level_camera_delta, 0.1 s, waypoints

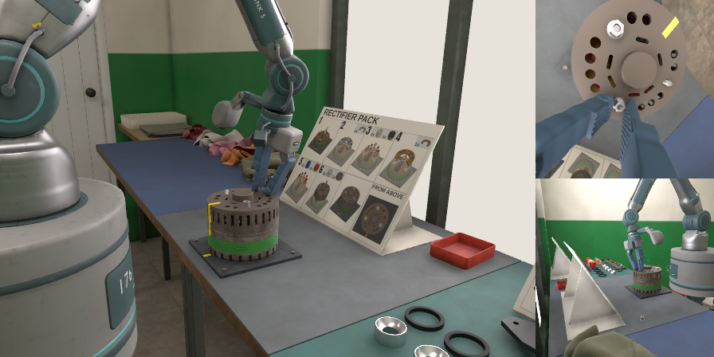R -16 267 882, -21 97 16, -77 -26 59, 17. Camera 399, 0 27 96, 100 0 0

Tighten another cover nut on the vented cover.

R499500500500489500500
